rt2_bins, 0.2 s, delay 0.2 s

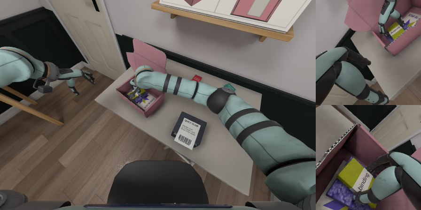R 551 122 797, 0 0 -100, 77 64 0, 46, tips 13 10 105, 18 69 105, 3 69 105. L 490 327 909, -1 0 -100, -82 58 1, 70, tips 13 3 104, 17 -78 107, 3 -82 105. Base. Head 0 47. Camera 180 2 1275, 51 0 -86, 0 -100 0

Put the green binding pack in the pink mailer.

0 128 128 128 128 128 128 156 128 124 128 128 131 128 128 128 128 128 128 128 128 128 128 35 128 128 128 128 128 128 128 128 128 128 128 128 128 128
